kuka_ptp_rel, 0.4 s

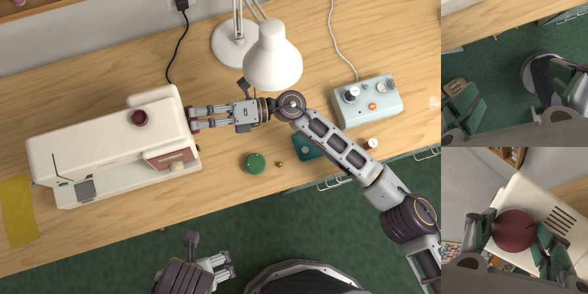R joints 75 3 -58 44 -38 48 -5, 770 178 240, 15 99 4, 27 0 -96, 70. L joints -9 132 37 110 137 -94 39, 430 270 323, 0 0 -100, 0 -100 0, 112. Torso joints 145. Camera 495 183 1201, 19 -4 -98, -29 -96 -2

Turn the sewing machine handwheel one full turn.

R: PTP_REL {A1 -1.38, A2 -1.78, A3 3.81, A4 -2.12, A5 -1.04, A6 2.24, A7 -16.98}
R: GRIP(60.9)
